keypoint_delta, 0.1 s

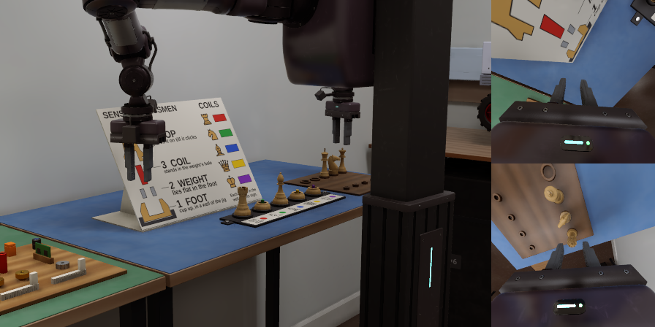R 301 325 2201, 0 100 0, -58 0 82, 37. L -231 302 1520, 0 100 0, 96 0 -29, 28. Base. Camera 429, 0 18 98, 100 0 0

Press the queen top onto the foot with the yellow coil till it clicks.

R500503500 L500500500500500500500500500 B500500500
